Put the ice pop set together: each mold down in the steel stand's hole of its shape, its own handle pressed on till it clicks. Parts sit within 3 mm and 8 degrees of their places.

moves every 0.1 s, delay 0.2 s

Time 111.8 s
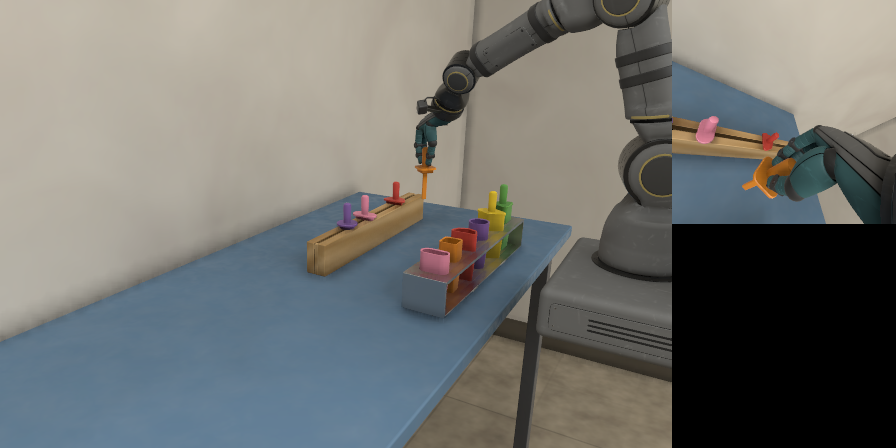C518 R548564562500600502474498597010t513528604i520550605m505550605e609487488

R505492441501526499500
R505491441501526499500
R504490441501525499500
R504492440500525499500t500502499i500499499
R503494439500525499500m500500499
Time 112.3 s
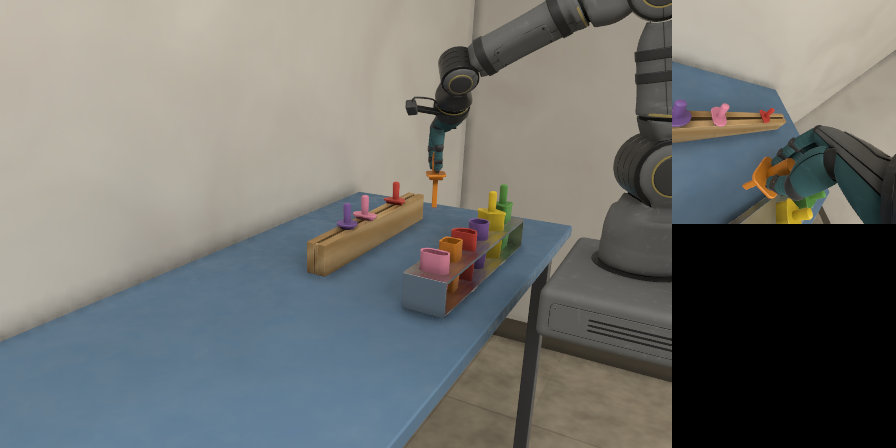C518 R550562539500600502509498600011t513527605i520551606m505550605e616485483

R502498438500526499500t500501499
R501502437500526498500
R501508444500523498500t500503499m500499500
R501514456500519498500t501507499i499497500m500498500
R501516471500513499500t501509498i499496499m500496499
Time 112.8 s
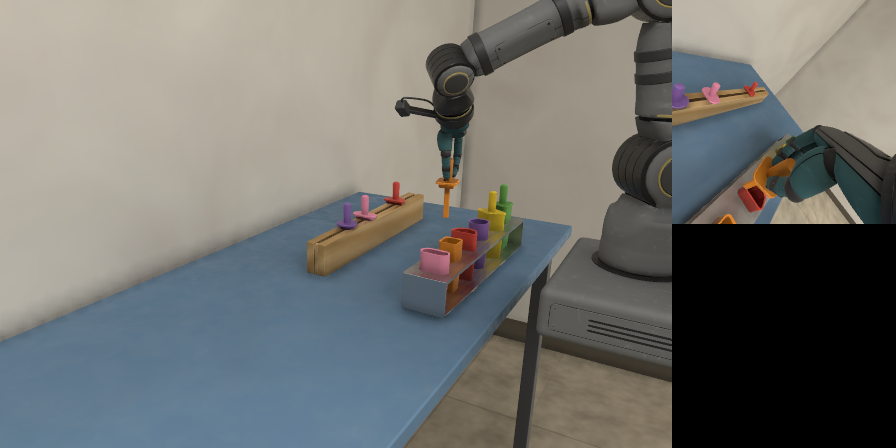C518 R551561513502600503544497590011t513527604i521551605m505550605e614485479

Ri499495499
R500506494t500504499i499497499m500498499
Rt500503499
hold
Rt500502499i500498499
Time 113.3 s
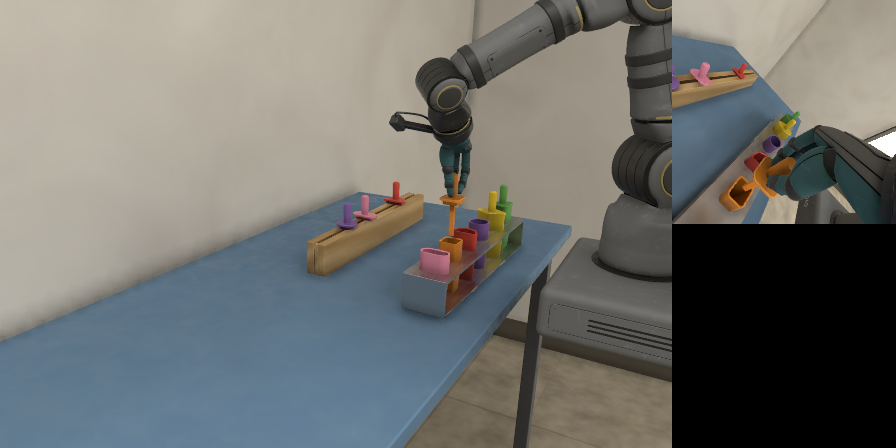C518 R551565505503600503554496584009t513528604i520551606m505550605e610486478

Rm500499500
Rt500502500m500500501
hold
R500500502t501504499m500499499
Rt501503499
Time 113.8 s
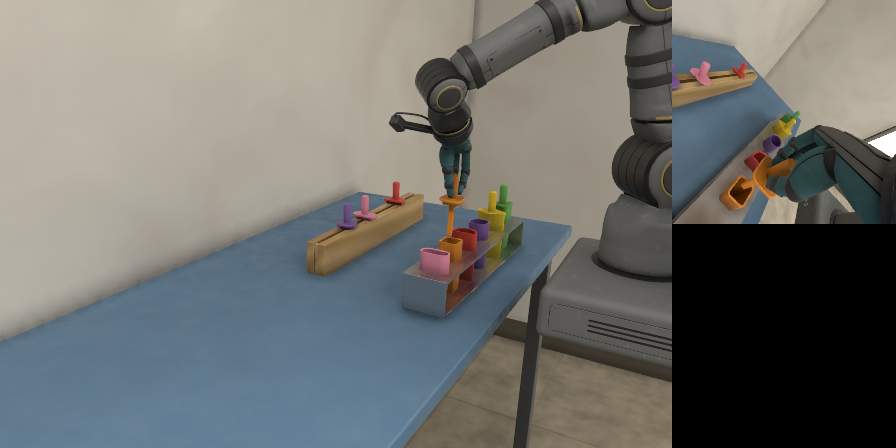C518 R551565505503600503554496584011t513527605i520550605m505550606e610486478

Rm500499499
Rt500502500
Rt500503499
hold
R500499501499500500500
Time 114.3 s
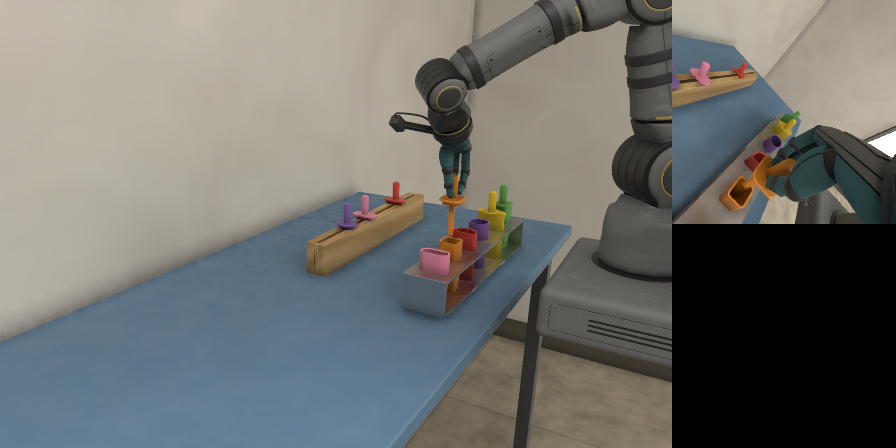C518 R551565505503600503554496584011t513527605i520551605m505550605e610486478

R501500501498497500500
R501501500497495501500t500504499
R502504500498495501500
R501506500m500498500
R501512501t501504499
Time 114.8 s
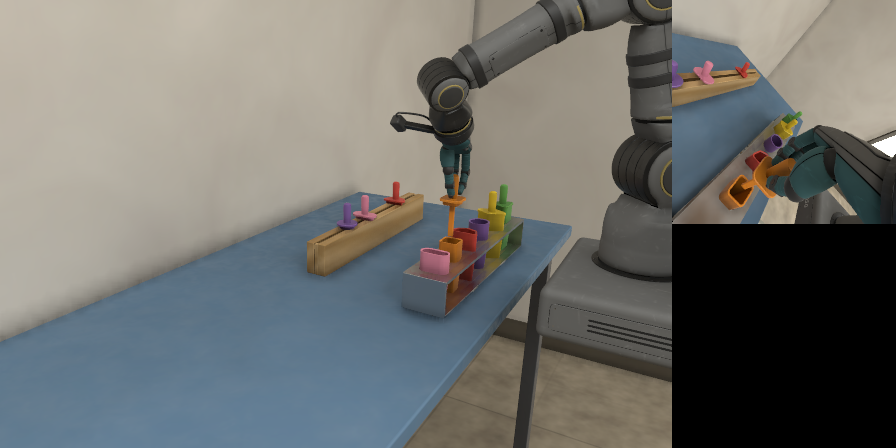C518 R552565505502600501552498586010t513528604i520551605m505550605e610486478

R500518501m500498499
R500526501
R501532500
R501532500
R500529500
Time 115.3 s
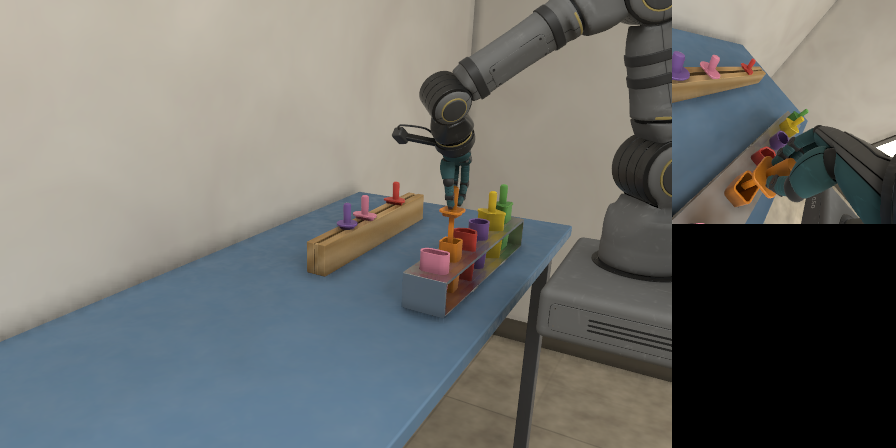C518 R552572505502600500550499587010t514528604i520551605m505549605e609486478

R500523500
R500518501
R500515501
R501513501
R501513501
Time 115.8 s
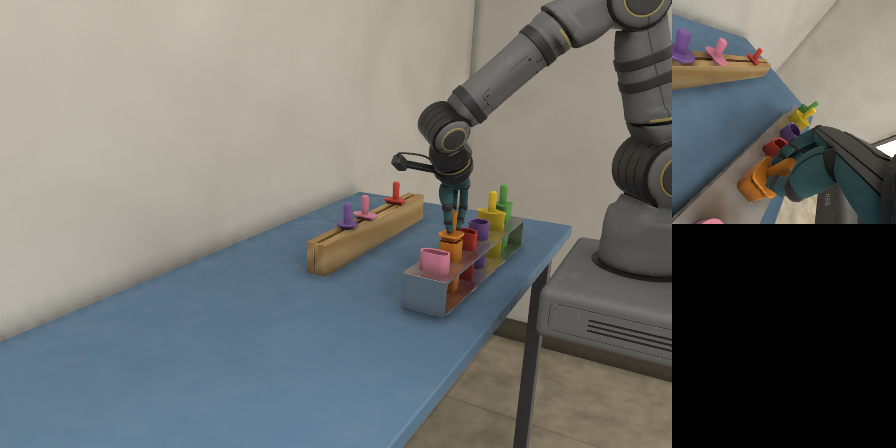C518 R552582505502600500550499587010t514528604i520551605m505549605e603488477

R500513501
R500511501
R500508501t500505499i499497500
R500503501t500507498i499496499m500498499
R501498501t500508498i499495499m500497499
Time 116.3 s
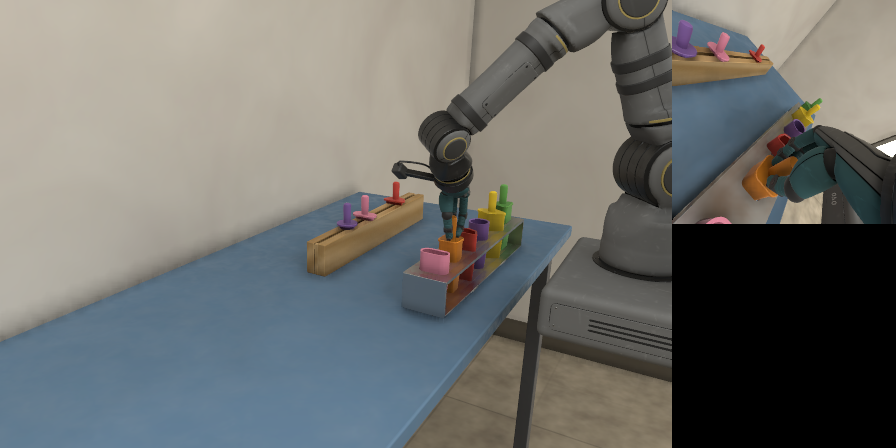C518 R552585505501600501550499587009t513528604i520550605m505549604e601488477

R501493501i499496499
R501489500t500507498m500498499
R501489500t500505499i499497499m500499500
Rt500503499
R500497501i500497499
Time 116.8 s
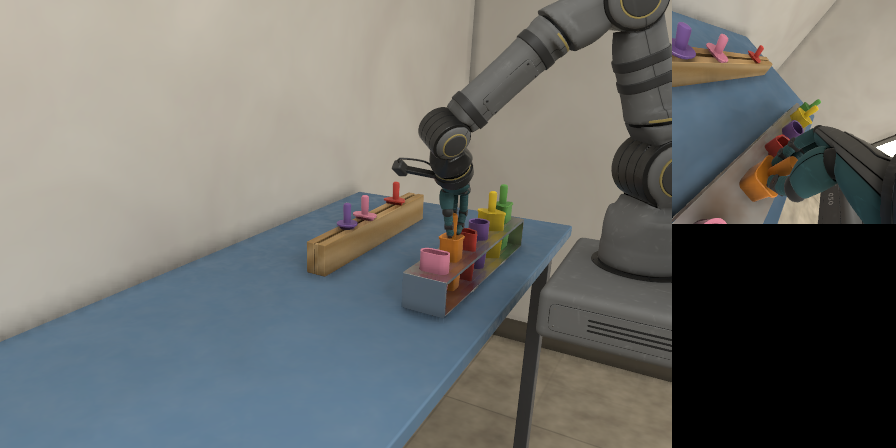C518 R552583505502600500550499586009t513528604i520550605m505549605e602488477

Ri500498500m500499500
Rt500503500
Rt500502500
Ri499498499
Rm500500499
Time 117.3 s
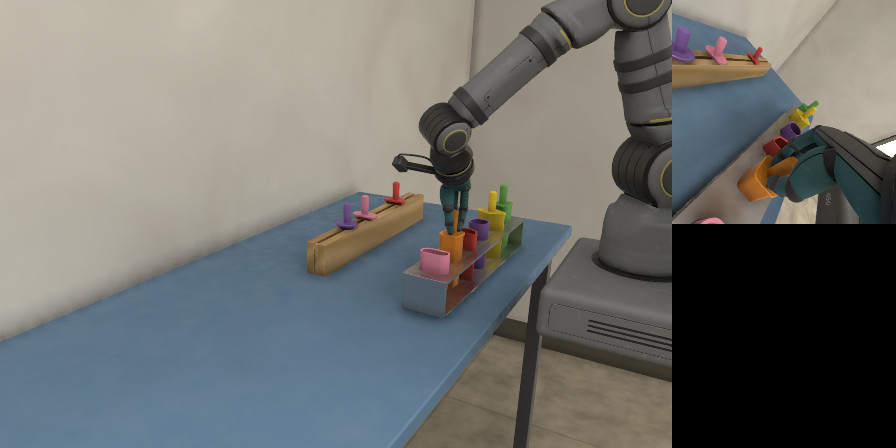C518 R552582505502600500550499587010t513528604i520551606m506550605e603488477

Ri500499499
Rt501502500
R500502501
R500507501501501500500t500501500
R500509500i500499500
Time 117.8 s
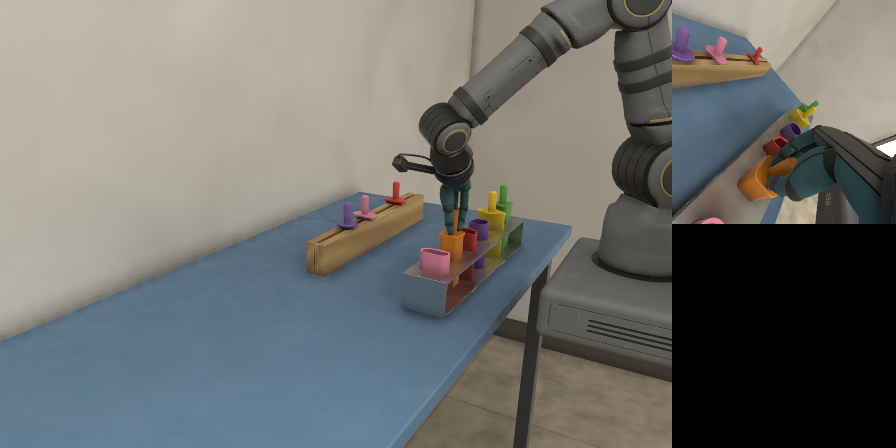C518 R552582505502600500550499587011t513527605i521551605m506550605e603488477

Rt499500500i499500500
R499502500t500499500i500501500m500501500
R499498501t500498500i500502500m500502500
R499496502t500497500i500503500m500503500
Rt500497500i500503500m500504500
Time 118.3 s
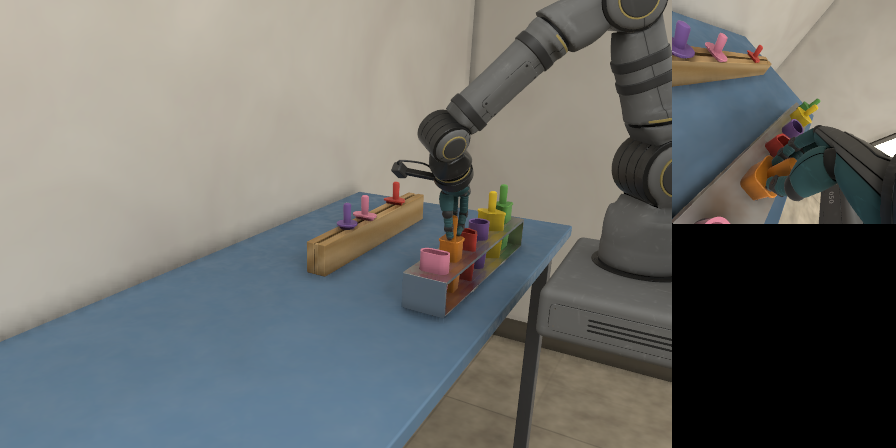C518 R552584504502600501551498586012t513526605i520552605m506551605e601488477

Rt500494500i500506500m500507501
hold
hold
Rm500502500
R500498501
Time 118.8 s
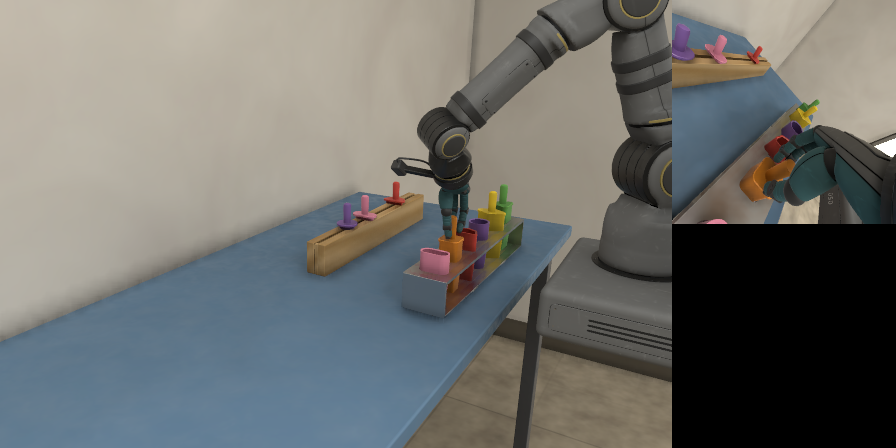C518 R552584505502600501551498586025t513520605i521558605m506558605e602488477

R500487501
R499475502t500499500i499501500m500501500
R492466508500497500500t500498500i499502500m500502500
R483466516500494500500
R470475528500490500500i500501500m500501500
R460485539499487500500
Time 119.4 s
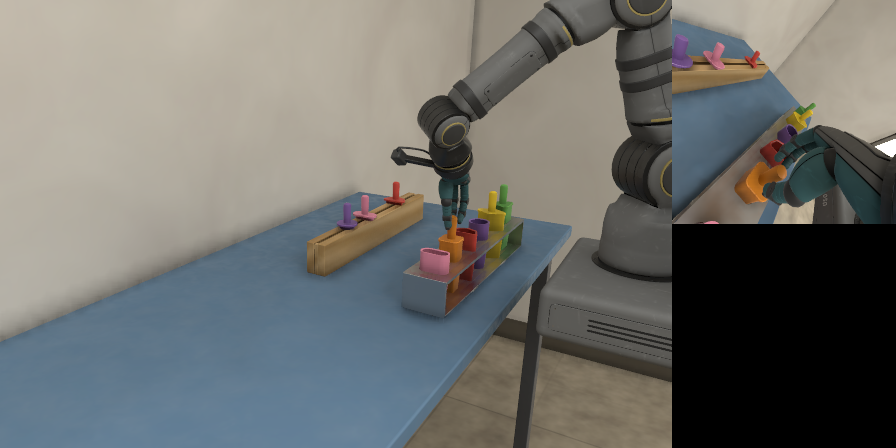C518 R551578505502600501550498586028t512519605i520559605m506560605e605487478

R454494546499485500500
R452498550499484500500
R452500551500484501500
R452502551500484501500
R452503549500484501500
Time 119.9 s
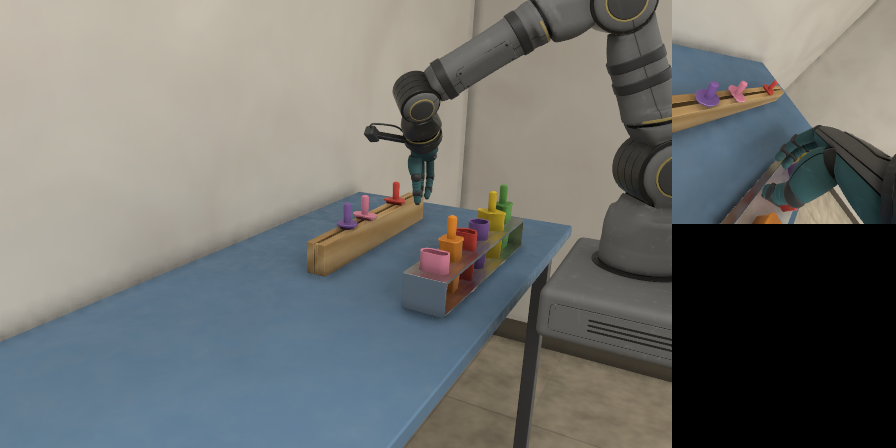C518 R537571519502600500536499593030t512518605i520560606m506561605e599489480

R452504549500484501500
R451506548500484501500
R452508547500484502500
R459510540500486502500
R468511531500489501500
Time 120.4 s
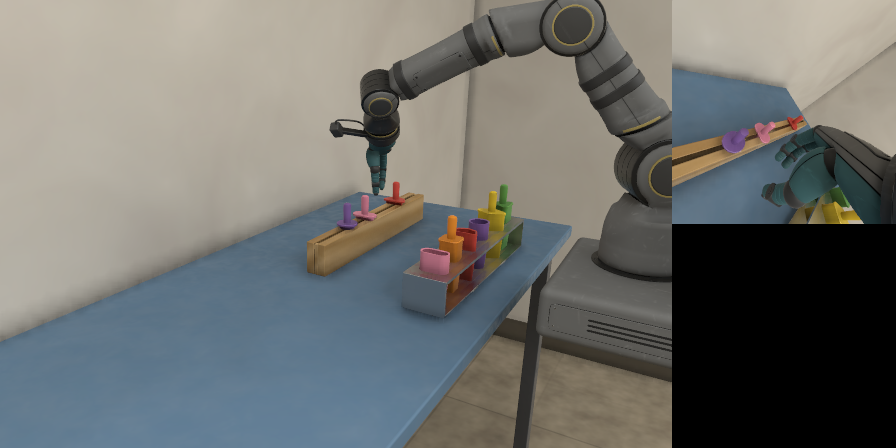C518 R518572538502600500516500599030t512518605i520560606m506561605e585497486

R480509519500493501500
R490506510
hold
hold
hold
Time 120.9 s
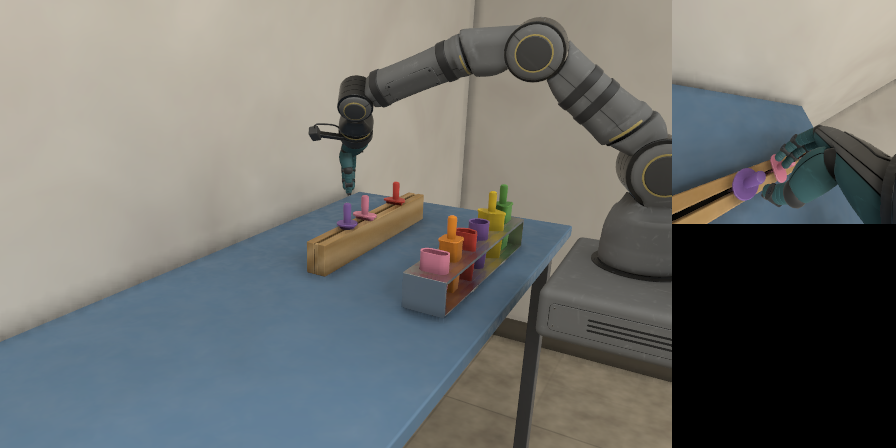C518 R506576549501600500502500600030t512518605i520560606m506561605e577506492

hold
hold
hold
R500499500
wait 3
R500505500500499500500e501500504
R500512501500498500500
R500520501
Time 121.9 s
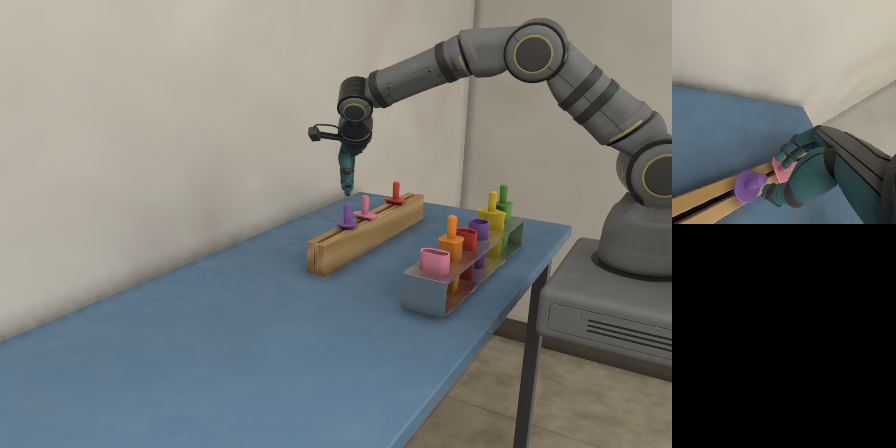C518 R505576549501600500501500600030t512518605i520560606m506561605e577506493

R500526502
R500529501
R500530501t500505500i500497500m500497500
R500526501t500507500i500494500m500495500
R501520501m500495500
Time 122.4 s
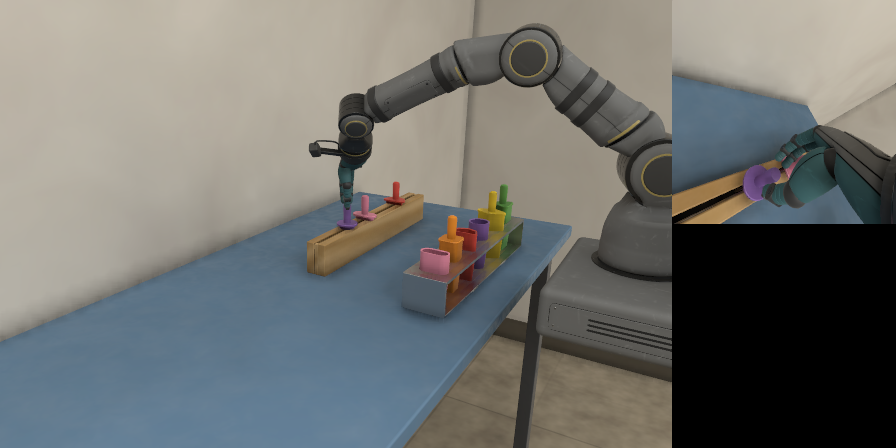C518 R505584550501600500500500600030t512518605i520560606m506561605e576508494

R501512501t500506500i500494500m500495500
R501507501t500505500i500495500m500495500
Rt500504499i500498500m500498500
Rt501512496i499494498m499495498
Rt500501500i500499500m500498500
